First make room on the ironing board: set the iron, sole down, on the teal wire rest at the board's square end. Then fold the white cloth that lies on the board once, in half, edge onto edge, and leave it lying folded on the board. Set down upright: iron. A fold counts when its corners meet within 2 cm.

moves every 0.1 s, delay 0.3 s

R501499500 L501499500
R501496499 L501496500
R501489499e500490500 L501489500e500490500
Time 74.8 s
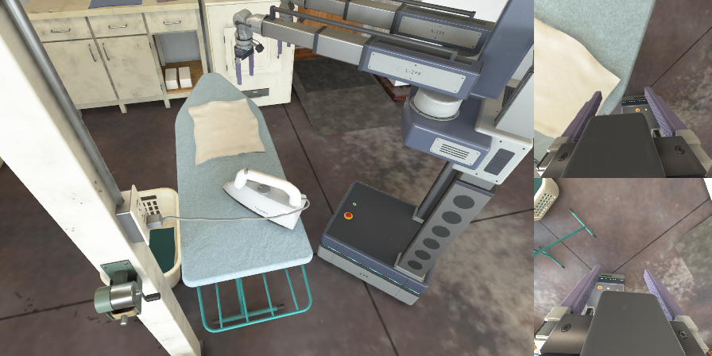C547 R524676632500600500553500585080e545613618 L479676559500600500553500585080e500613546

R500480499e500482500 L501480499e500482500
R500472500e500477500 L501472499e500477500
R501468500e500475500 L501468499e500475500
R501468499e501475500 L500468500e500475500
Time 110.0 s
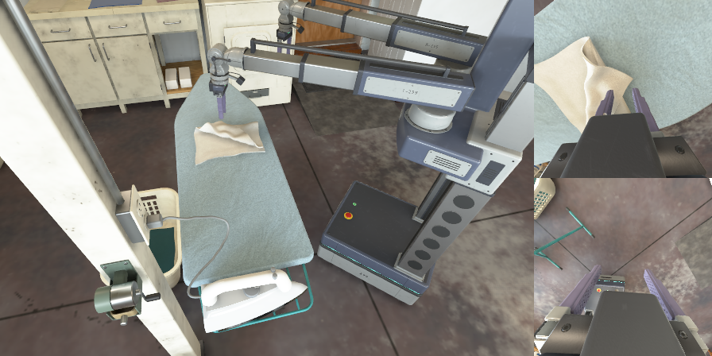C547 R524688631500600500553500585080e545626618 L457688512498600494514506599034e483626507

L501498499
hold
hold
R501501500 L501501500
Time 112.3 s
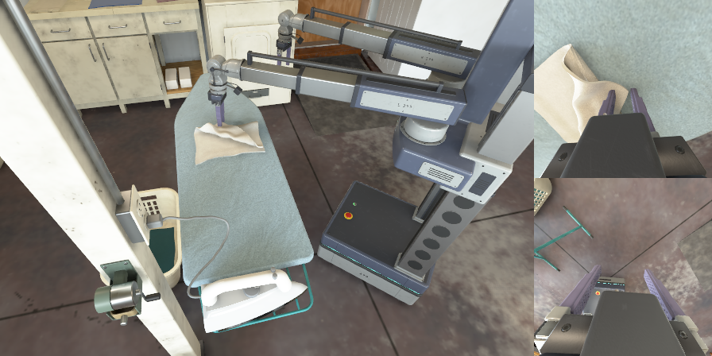C547 R524701631500600500553500585080e545638618 L455701512498600491518509598026e480638510

L501500504516500497492
L501499503522500496500
L501497503523500496493
R498501501 L498502501499500500494
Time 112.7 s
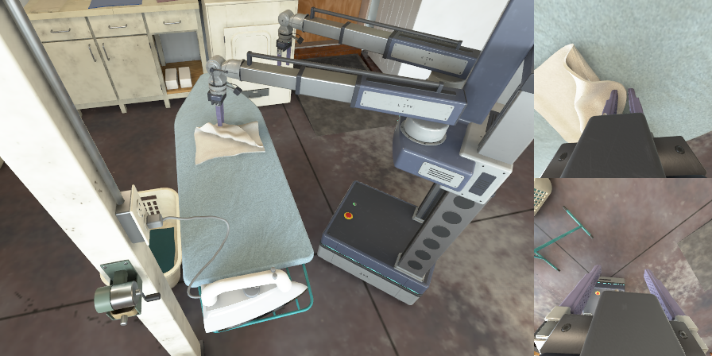C547 R524701631500600500553500585080e545638618 L455701512499600493517507598018e479638509

L499502504493500501500
L499502506
R498501500
hold
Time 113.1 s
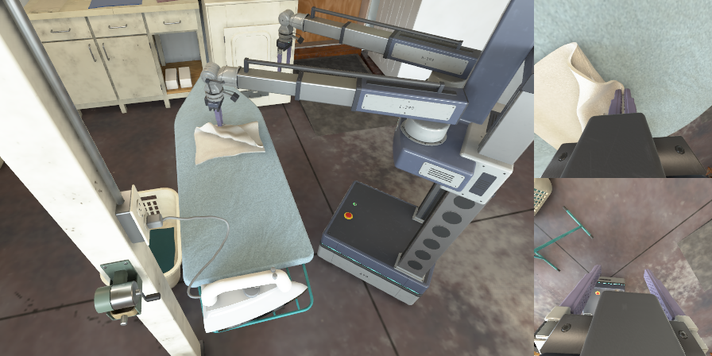C547 R525700631500600500553500585080e545638618 L454700510501600504518496598005e477638503

L499501504
R498500501 L499500504
R498498501 L499498504
R498497500 L499497504
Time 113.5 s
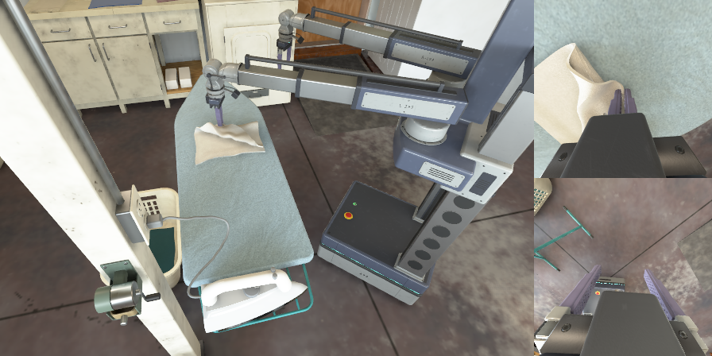C547 R525700631500600500553500585080e545638618 L454700510501600503518497598005e477638502

hold
hold
hold
R501499500
hold
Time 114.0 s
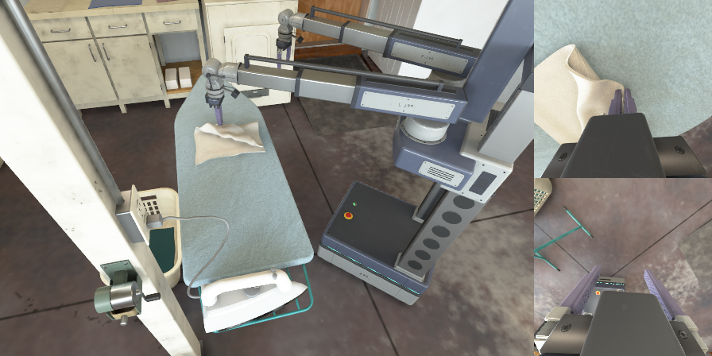C547 R524700631500600500553500585080e545637618 L454700511501600504518496598004e478637502

L500498500504500500500
L499498499508500500500
L499496496512500500500
L499493494516501499500
